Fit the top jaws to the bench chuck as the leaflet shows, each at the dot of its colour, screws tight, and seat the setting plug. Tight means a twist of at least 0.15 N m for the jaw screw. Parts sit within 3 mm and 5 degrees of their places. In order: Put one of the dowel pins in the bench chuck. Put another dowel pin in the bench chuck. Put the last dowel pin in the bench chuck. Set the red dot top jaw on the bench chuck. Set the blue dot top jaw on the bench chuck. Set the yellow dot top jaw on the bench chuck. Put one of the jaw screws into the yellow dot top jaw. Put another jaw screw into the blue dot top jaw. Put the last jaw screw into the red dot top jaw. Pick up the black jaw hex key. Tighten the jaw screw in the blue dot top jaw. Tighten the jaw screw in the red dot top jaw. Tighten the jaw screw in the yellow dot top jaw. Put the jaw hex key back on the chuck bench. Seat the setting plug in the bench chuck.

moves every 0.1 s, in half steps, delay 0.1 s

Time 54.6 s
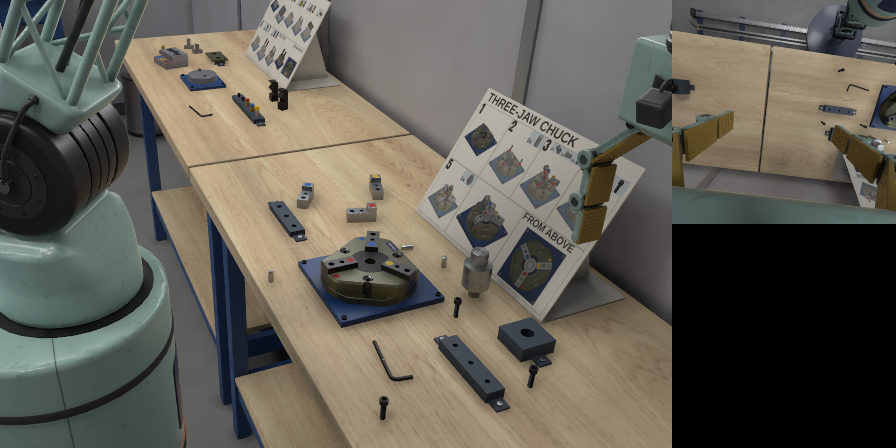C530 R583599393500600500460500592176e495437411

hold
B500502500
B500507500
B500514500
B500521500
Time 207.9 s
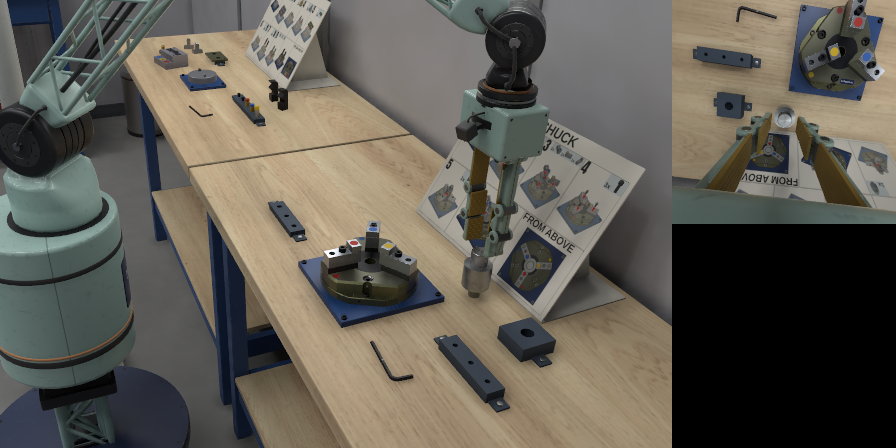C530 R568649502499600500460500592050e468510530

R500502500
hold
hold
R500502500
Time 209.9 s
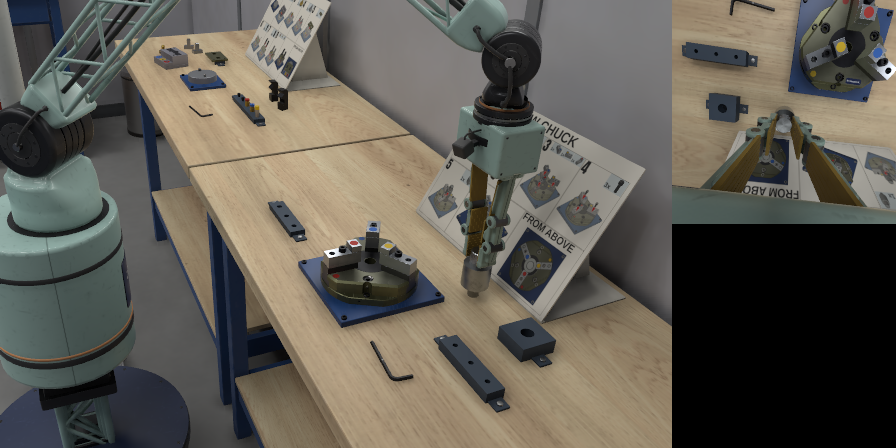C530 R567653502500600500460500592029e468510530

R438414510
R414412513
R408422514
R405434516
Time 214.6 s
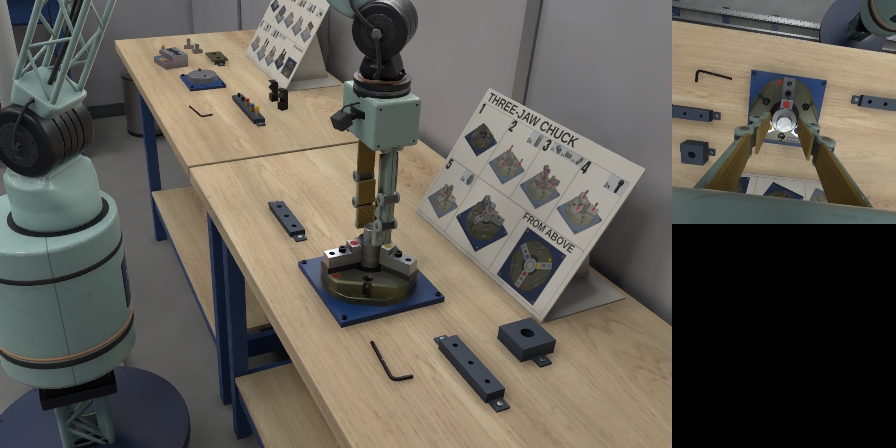C530 R522647509500600500460500592060e435487537

R500424500
R500402500
R500390500
R500396500
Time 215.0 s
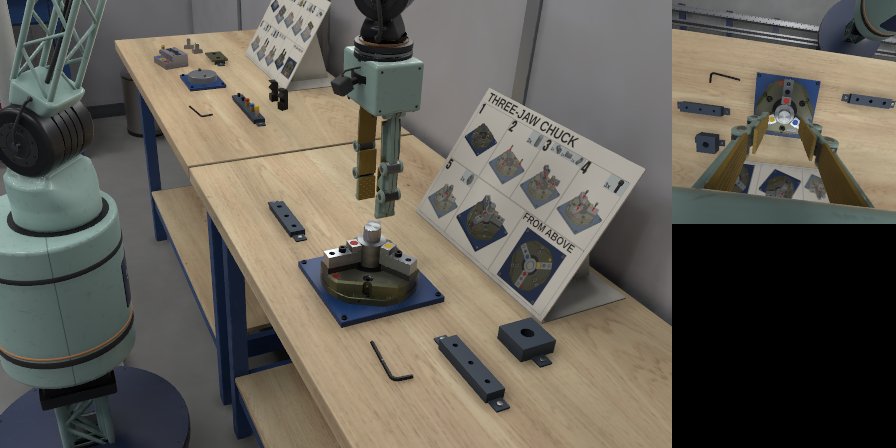C530 R521628509501600499460501592060e425482540

R500420500
R500448500
R502476499
hold
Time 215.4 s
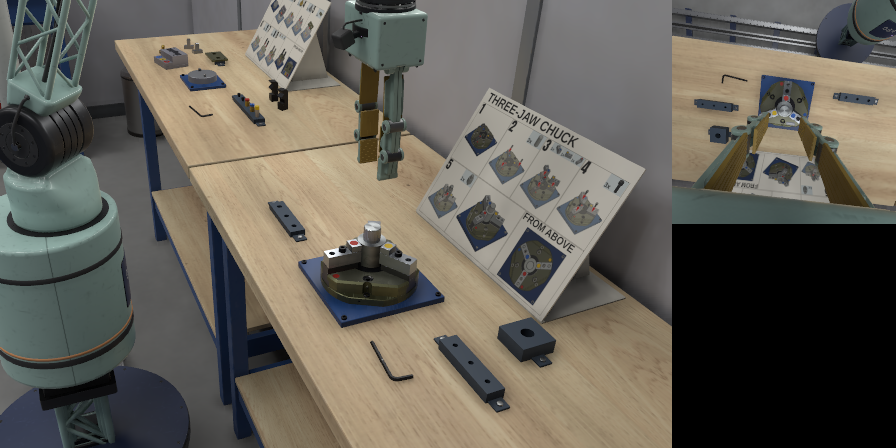C530 R521616509501600499460501592060e420480542

hold
hold
hold
hold
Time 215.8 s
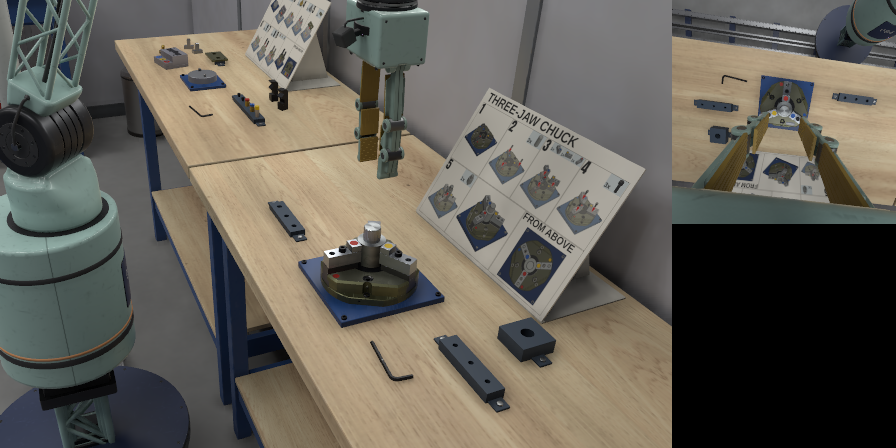C530 R522616509500600500460500592060e420480542

hold
hold
hold
hold
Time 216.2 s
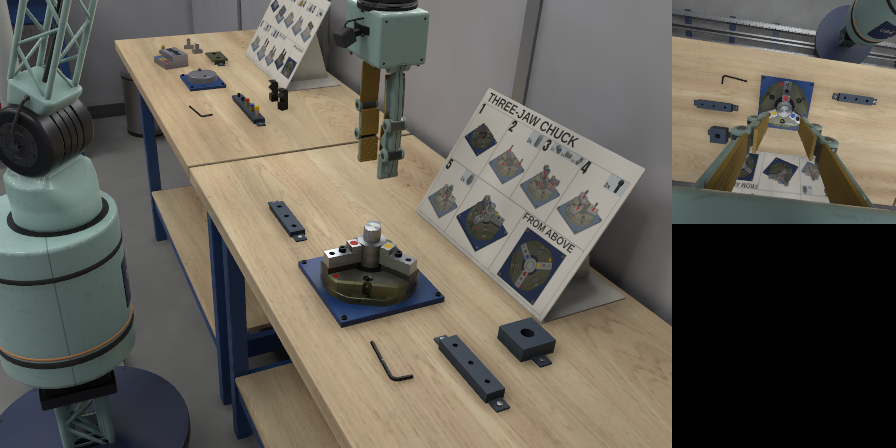C530 R522616509500600500460500592060e420480542

hold
hold
hold
hold
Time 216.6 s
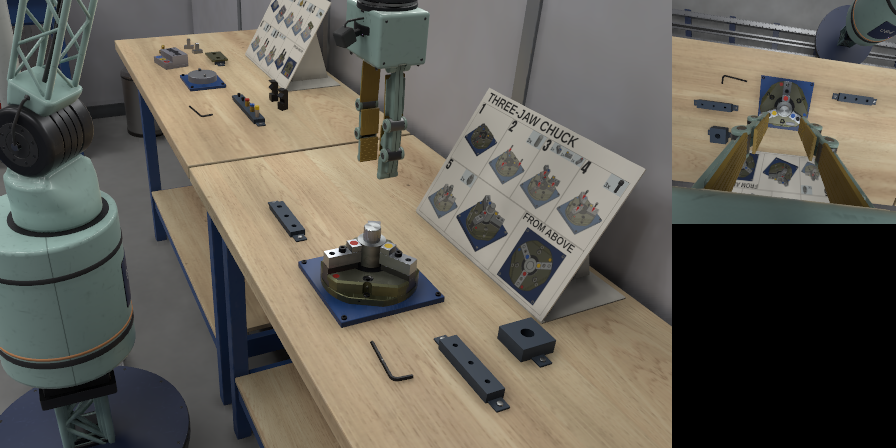C530 R522616509500600500460500592060e420480542

done
